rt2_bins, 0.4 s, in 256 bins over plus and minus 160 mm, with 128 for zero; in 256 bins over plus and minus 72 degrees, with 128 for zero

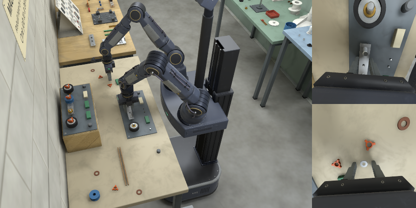R 452 -367 12, 0 0 -100, 0 -100 0, 46. L 389 -15 29, 0 0 -100, -100 0 0, 29. Camera 551 1184 1304, -18 -68 -71, -97 26 0

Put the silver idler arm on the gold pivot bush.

0 128 128 128 128 128 128 255 128 128 128 128 128 128 152
